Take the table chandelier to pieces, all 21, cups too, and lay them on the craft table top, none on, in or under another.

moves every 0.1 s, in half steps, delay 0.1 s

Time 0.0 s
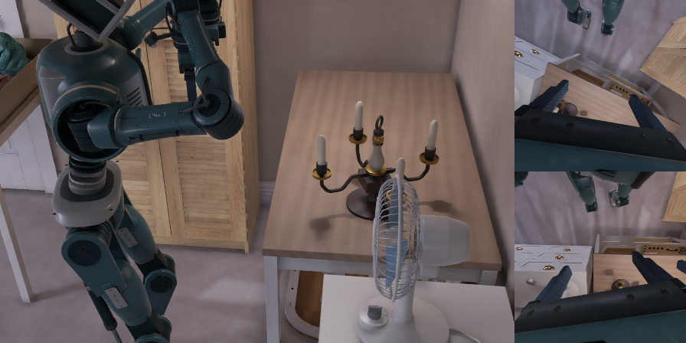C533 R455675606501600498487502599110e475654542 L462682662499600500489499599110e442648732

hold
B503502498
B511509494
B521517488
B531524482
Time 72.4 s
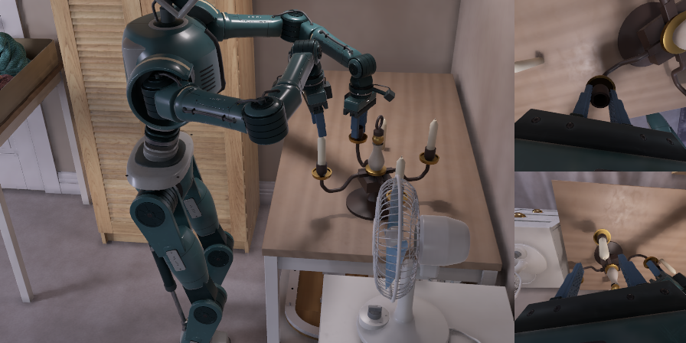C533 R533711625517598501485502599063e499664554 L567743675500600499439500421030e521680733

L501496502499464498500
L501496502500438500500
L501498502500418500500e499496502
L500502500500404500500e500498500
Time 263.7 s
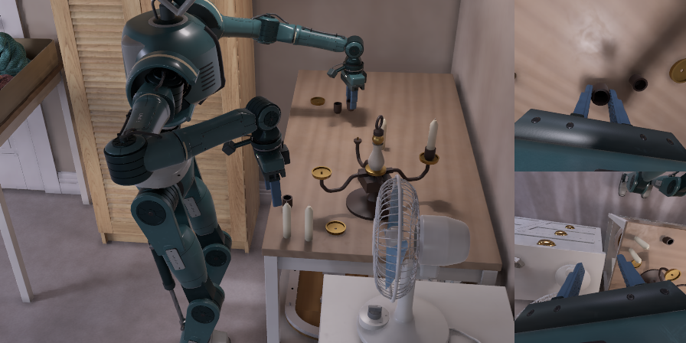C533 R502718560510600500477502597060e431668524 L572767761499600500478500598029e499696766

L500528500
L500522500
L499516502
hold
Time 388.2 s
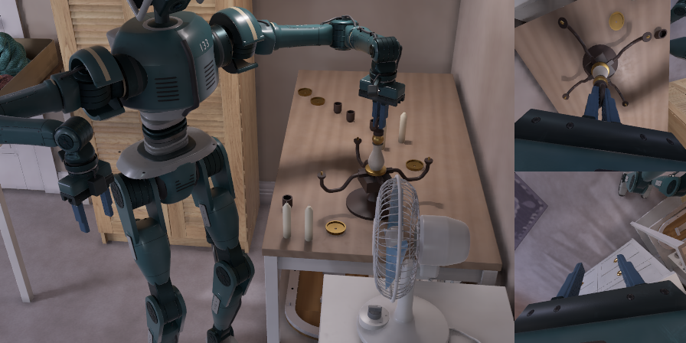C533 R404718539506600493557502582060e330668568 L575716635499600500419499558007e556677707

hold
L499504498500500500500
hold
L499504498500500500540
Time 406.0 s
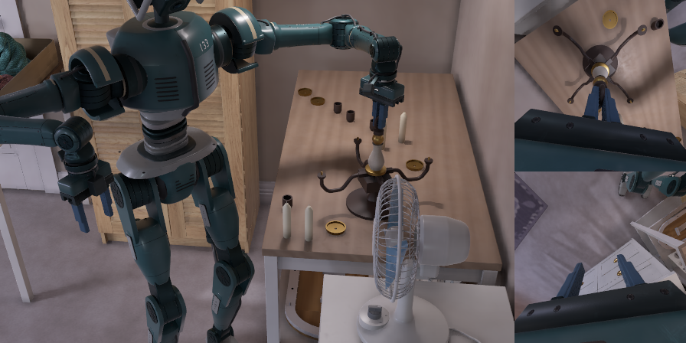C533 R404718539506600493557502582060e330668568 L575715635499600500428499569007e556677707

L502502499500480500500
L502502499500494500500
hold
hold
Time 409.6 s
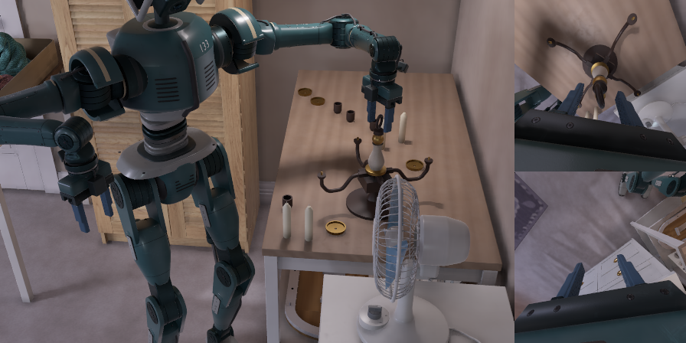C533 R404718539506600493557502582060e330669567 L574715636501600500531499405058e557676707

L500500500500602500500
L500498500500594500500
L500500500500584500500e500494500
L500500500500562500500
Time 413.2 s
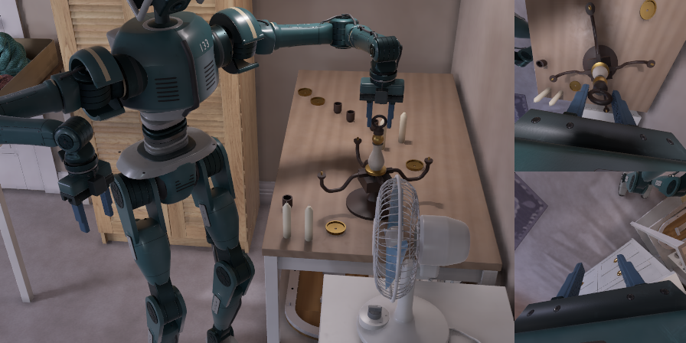C533 R404718539506600493557502582060e330668567 L573715636501600501600499499041e556676707

L499502498500398500500
L499502498500398500500
L499502498500396500500e499496504
L499502498500396500500
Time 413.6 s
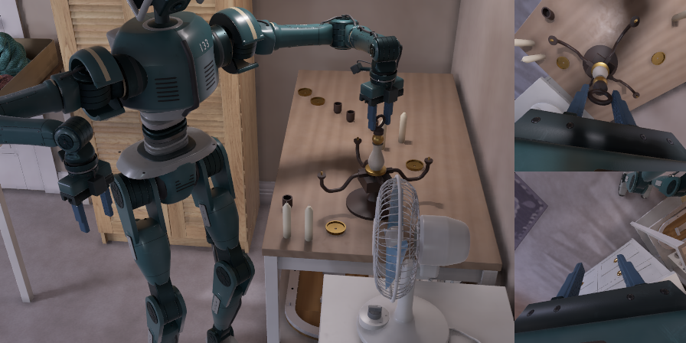C533 R404718539506600493557502582060e330668567 L574715635500600501574499568041e556676707

L499502498500396500500
L499502498500396500500
L499502498500398500500
L499502498500398500500
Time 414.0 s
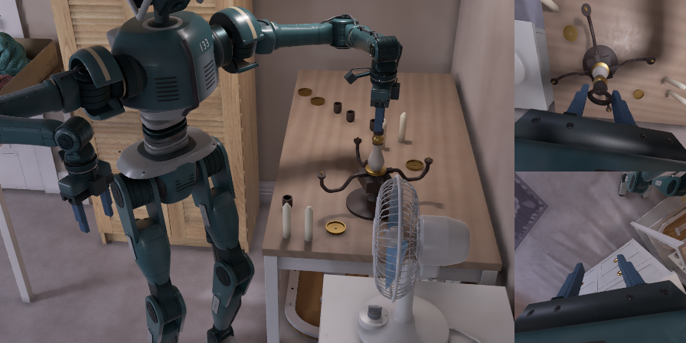C533 R404718539506600493557502582060e330668568 L574715635499600501507499600041e556676707

L499502498500396500500
L499502498500398500500
L499502498500406500500
L499502498500416500500e500496500
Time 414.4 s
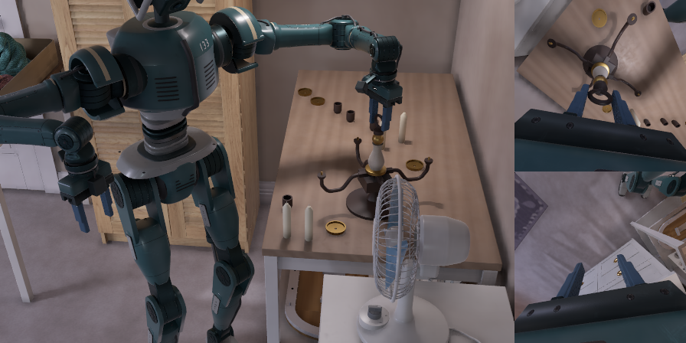C533 R404718539506600493557502582060e330668568 L575715635499600500445499584041e556677707

L499502498500436500500
L499502498500460500500
L499502498500480500500
hold
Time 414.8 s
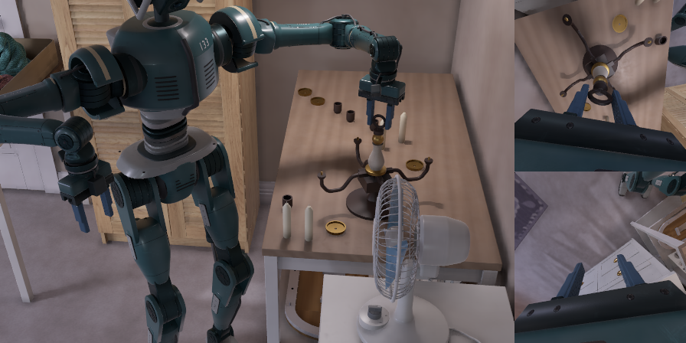C533 R404718539506600493557503582060e330667568 L575715635499600500416499554041e556676707

hold
L499500498500500500517
hold
hold
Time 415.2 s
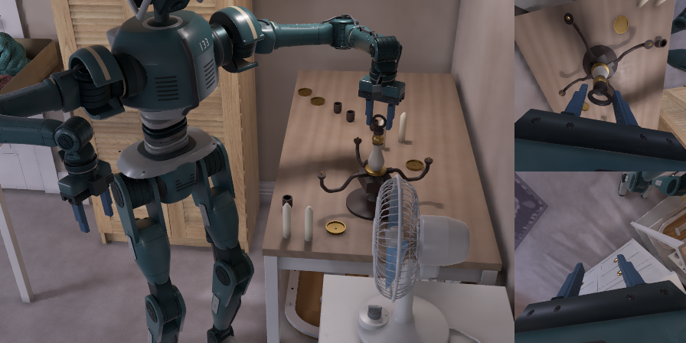C533 R404718539506600493557502582060e330667568 L575715635499600500415499553054e556677707

L501498502
hold
hold
hold
L500502500500518500500
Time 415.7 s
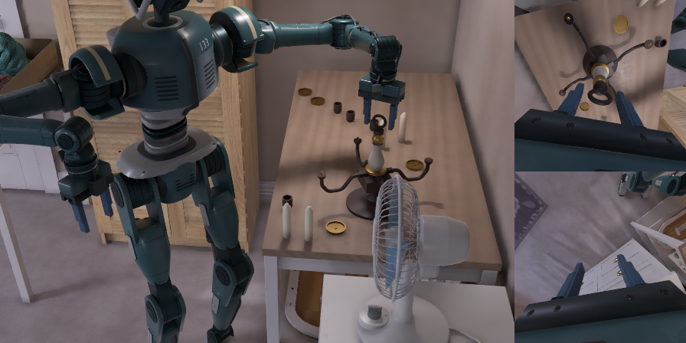C533 R404718539506600493557502582060e330667568 L575715635499600500416500554058e556676707

L500502500500540500500
L500500500500566500500
L500498500500586500500
L500500500500598500500
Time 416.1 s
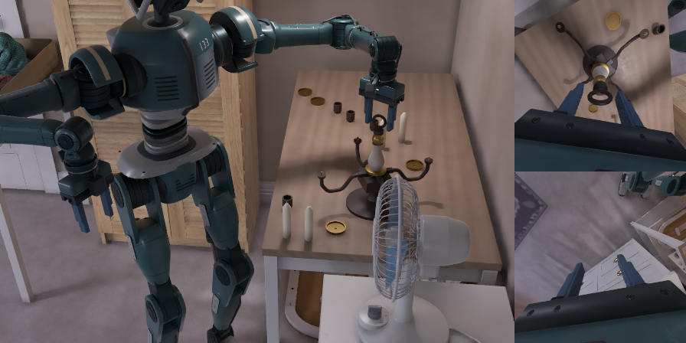C533 R404718539506600493557502582060e330667568 L575715635499600500433500574058e556677707

L500500500500600500500
L500500500500602500500
L500500500500602500500
L500500500500604500500e501492502
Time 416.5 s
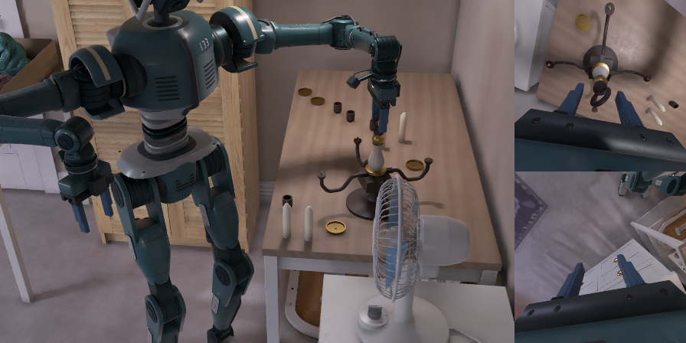C533 R404718539506600493557502582060e330667568 L574715635499600500509500600058e556677707

L500500500500602500500
L502500499500602500500
L500500500500602500500
L500500500500604500500
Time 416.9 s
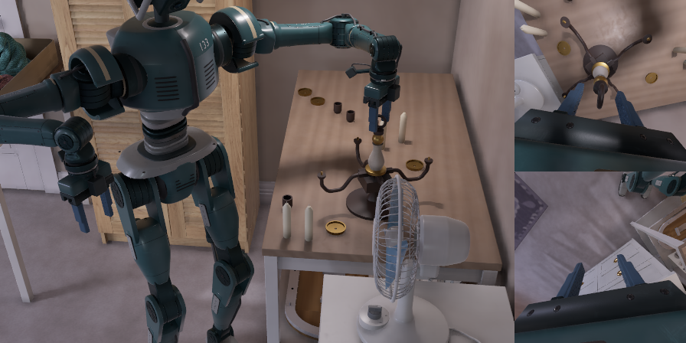C533 R404718539506600493557502582060e330668568 L574715635500600501568500573058e556676707

L500500500500602500500
L500500500500602500500
L500500500500602500500
L500500500500602500500
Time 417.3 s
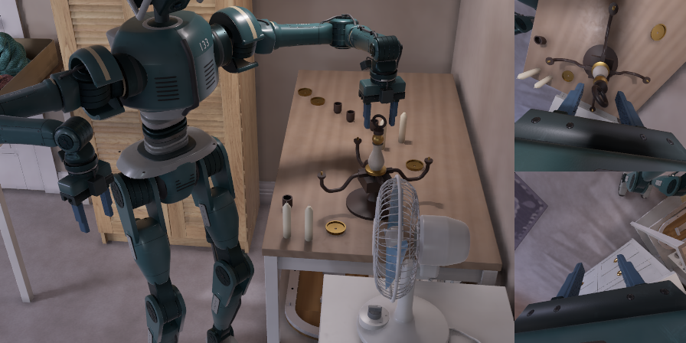C533 R404718539506600493557502582060e330668568 L573715635500600500600500506058e556676707

L500502500500604500500e501494502
L500502500499604498500
L500500500499602498500
L500500500500600500500
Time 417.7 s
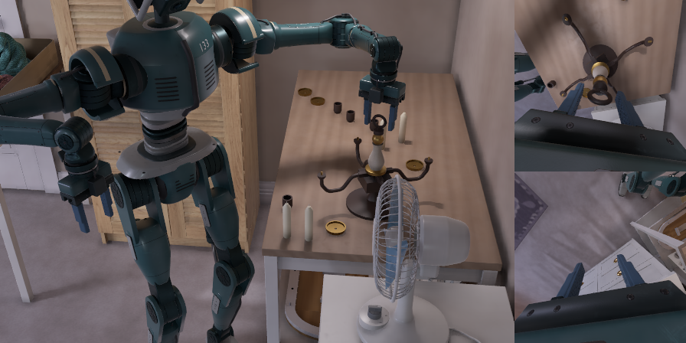C533 R404718539506600493557502582060e330668568 L574715636501600500577499436058e556676707

L500500500500602500500
L500498500500604500500
L500500500500602500500
L500500500500596500500
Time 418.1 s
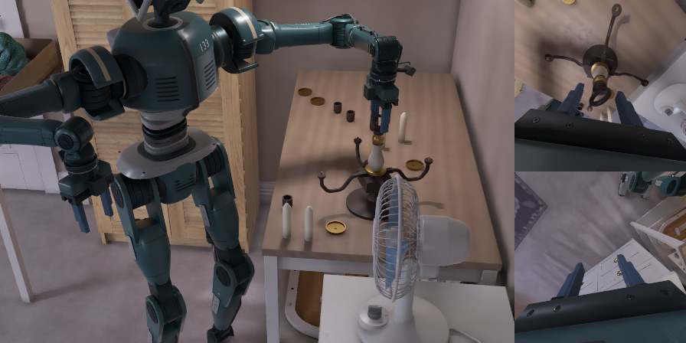C533 R404718539506600493557502582060e330668568 L574715636500600499503499400058e556676707

L500500500500584500500
L500500500500562500500
L500500500500540500500
L500500500500520500500e501492502
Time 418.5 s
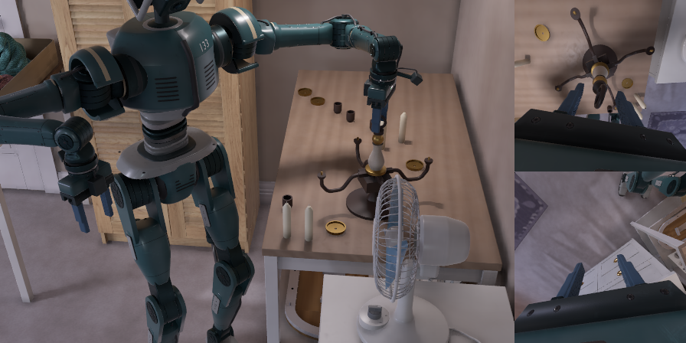C533 R404718539506600493557502582060e330668568 L575715636500600499451499413058e556676707

hold
hold
L500500500500500500500
hold
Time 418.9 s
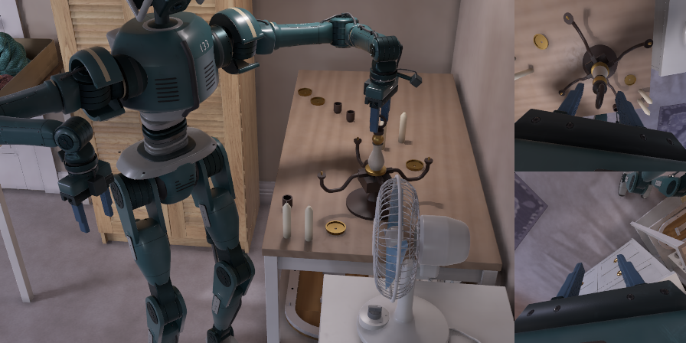C533 R404718539506600493557502582060e330668567 L575715636500600499446499416058e557675707

L500500500500500500495
hold
hold
L500500500500500500495
hold
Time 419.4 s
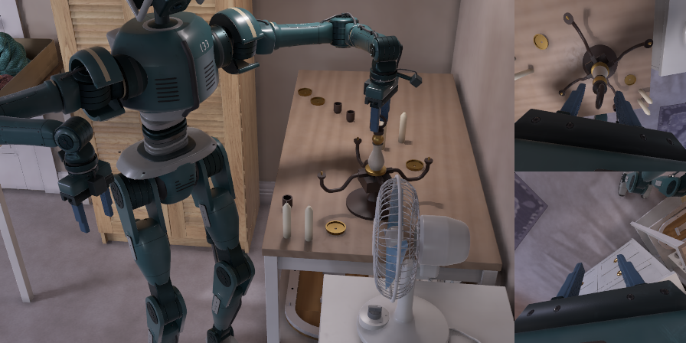C533 R404718539506600493557502582060e330668567 L575715636500600499446499416048e557675707

L500500500500500500495
hold
L500500500500500500495
hold
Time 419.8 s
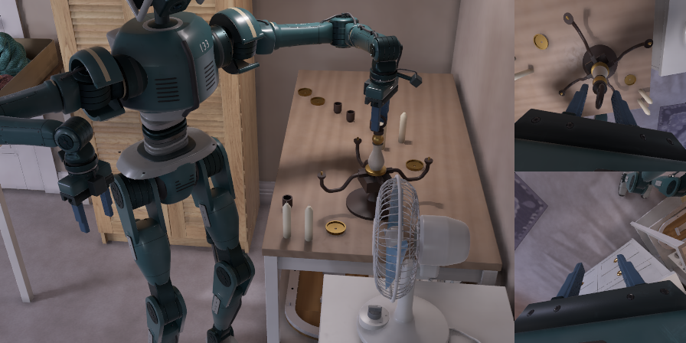C533 R404718539506600493557502582060e330668567 L575715636500600499446499416038e557675707

L500500500500500500495
hold
L500500500500500500495
hold
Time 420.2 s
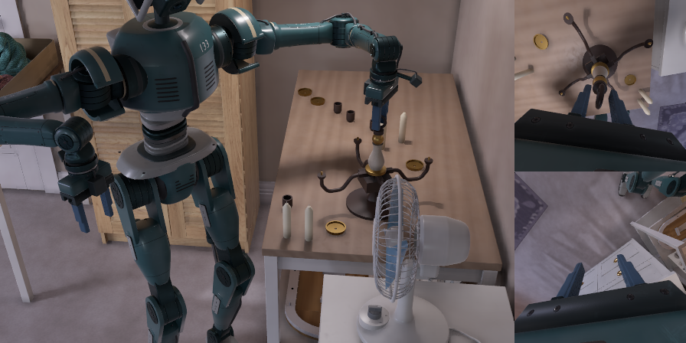C533 R404718539506600493557502582060e330668567 L575715636500600499446499416028e557675707

L500500500500500500495
hold
L500500500500500500495
hold
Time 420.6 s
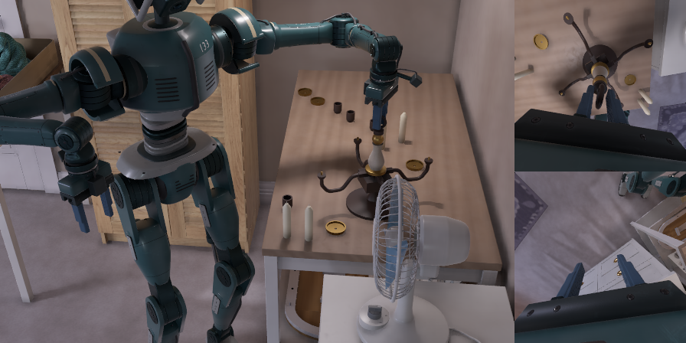C533 R404718539506600493557502582060e330668567 L575715636500600499446499416019e557675707

L500500500500500500495
hold
L500500500500500500496
hold
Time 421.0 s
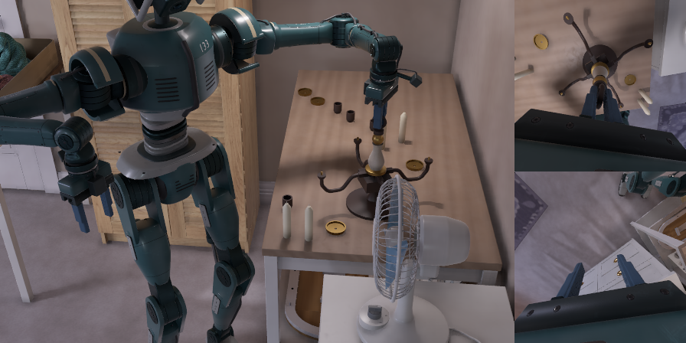C533 R404718539506600493557502582060e330668567 L575715636500600499446499416008e557675707

L500500500500500500497
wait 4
L499498498
L499496498
L499494498
hold
hold
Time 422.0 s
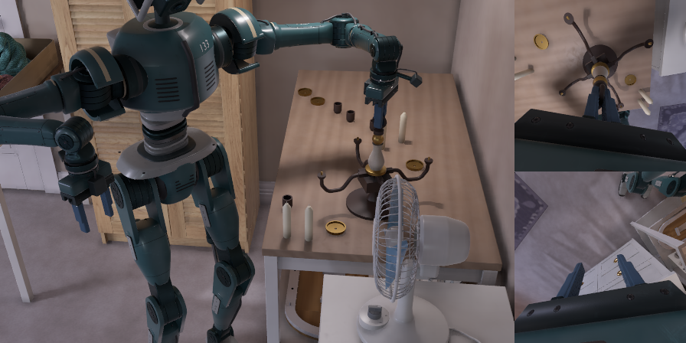C533 R404718539506600493557503582060e330669567 L575715636500600499446499416007e557675707

L500494500500482500500
L500494500500460500500
L499494498500434500500
L498494499500416500500
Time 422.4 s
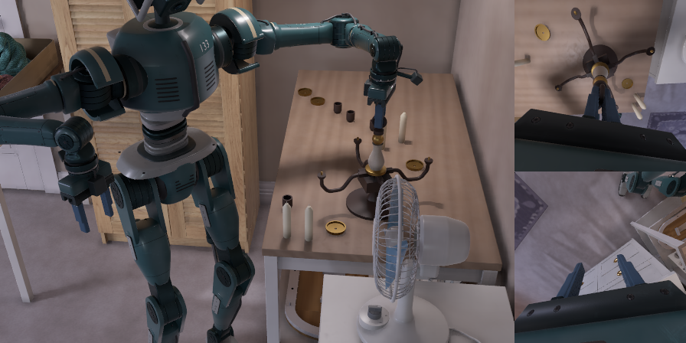C533 R404718539506600493557502582060e330668567 L574715636500600499463499407007e557675707

L499494498500404500500
L499494498500398500500
L499494498500398500500
L499494498500398500500
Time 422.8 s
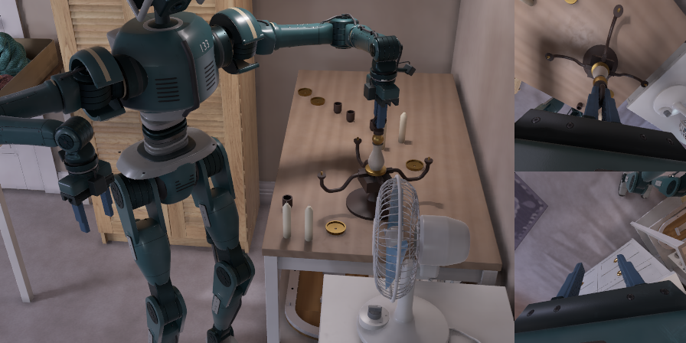C533 R404718539506600493557503582060e330668567 L574715637501600500533500406007e556676707

L499494498500396500500
L499494498500396500500e500494500
L499496498500398500500
L499496498500396500500
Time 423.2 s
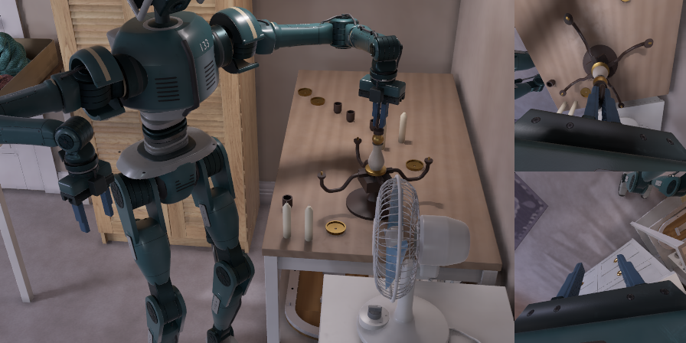C533 R404718539506600493557503582060e330668568 L573715636501600500593500462007e556676707

L499496498500398500500
L499496498500398500500
L499496498500396500500
L499496498500398500500
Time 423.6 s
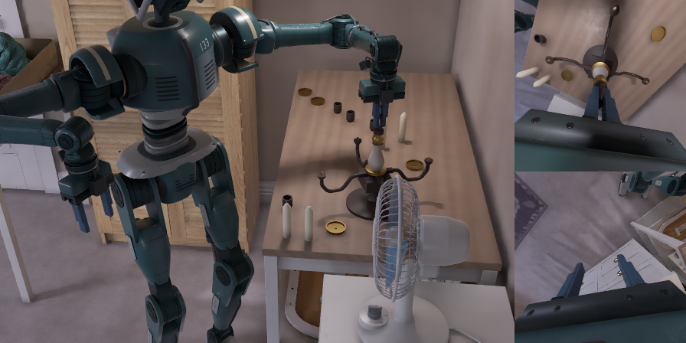C533 R404718539506600493557503582060e330668568 L573715635500600501593499536007e556676707

L499496498500398500500
L499496498500398500500e501494498
L499496498500398500500
L499496498500398500500
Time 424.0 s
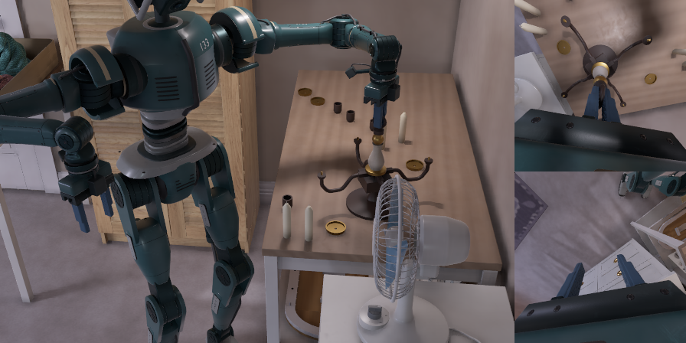C533 R404718539506600493557503582060e330668568 L574715635500600501543499590007e556676707

L502496499500396500500
L502496499500398500500
L500496500500398500500
L500496500500398500500
